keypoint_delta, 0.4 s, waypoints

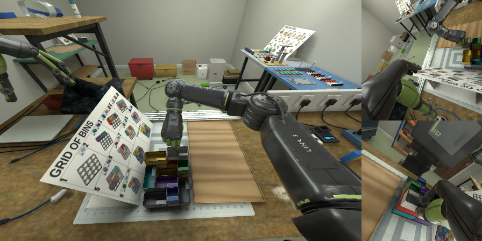R -14 415 277, -1 99 -16, -6 -16 -99, 0, tips 15 39 124, 17 52 126, 7 44 65, -10 42 57, -21 41 52. L -349 154 277, 0 100 0, -69 0 -72, 96, tips 15 12 123, 21 -106 124, 4 -106 125, -13 -107 122, -28 -104 102. Base. Camera 541, 0 69 72, 100 0 0

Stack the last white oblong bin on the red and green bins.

R498508490504500500504500500t501507497i501492497m500500500r500500500l500500500 L500500499501501502501499502 B500500500
